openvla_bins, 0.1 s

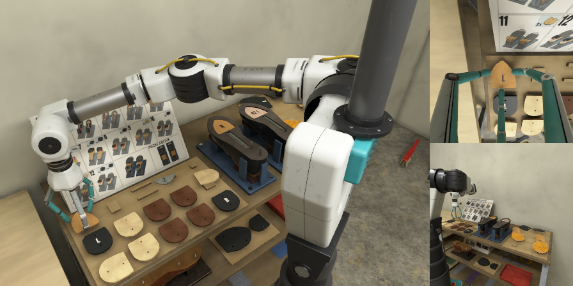R -379 212 1002, 0 78 62, 99 -7 8, 57, tips 0 -35 200, 30 17 199, -30 17 200. Base. Camera 823, 0 -78 -62

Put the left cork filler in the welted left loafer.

128 129 128 128 128 128 83 128 128 128 128 128 128 128 128 128 128 128 128
